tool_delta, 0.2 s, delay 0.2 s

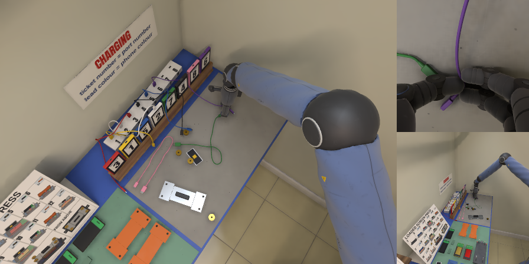R 132 1056 524, -1 100 0, 20 0 98, 0, tips 0 -10 159, 15 7 160, -15 6 160. Base. Camera 1880, 1 94 35, 100 -1 0

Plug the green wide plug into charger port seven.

R498500500t500505497i500496498m500496498
